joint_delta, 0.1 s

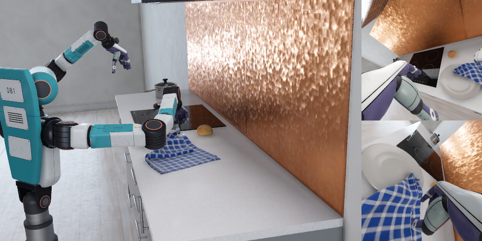R joints 87 58 -63 86 78 -74 -6, 628 -336 1015, 3 -16 -99, 88 48 -5, 27, tips 15 16 122, 15 79 123, 6 36 87, -9 32 78, -18 32 70. L joints 127 4 -68 61 75 -106 54, 560 -54 1314, 0 0 -100, -100 0 0, 93, tips 15 10 122, 21 -103 119, 4 -105 123, -13 -106 119, -28 -102 98. Torso joints 334. Camera -1073 -1524 1615, 79 55 -26, 56 -83 -5

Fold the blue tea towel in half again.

R475532526474595503372501t500500500i500500500m500499500r500500499l500500501
